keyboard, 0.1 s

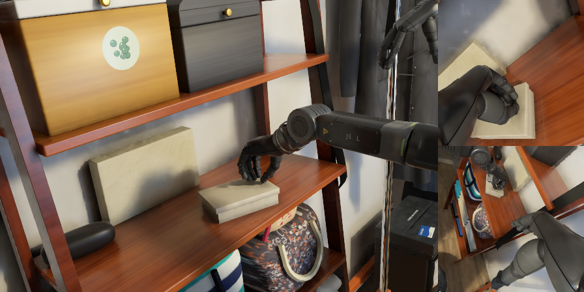R 438 192 966, 0 100 0, -100 0 0, 96, tips 15 -12 123, 21 106 124, 4 106 125, -13 107 122, -28 104 102. L 56 408 876, -19 96 19, 67 27 -69, 5, tips 15 -38 123, 21 -58 125, 4 -58 125, -13 -59 122, -28 -61 109. Camera 466, -4 34 94, 99 11 0

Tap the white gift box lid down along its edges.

L> a1 w1 z3
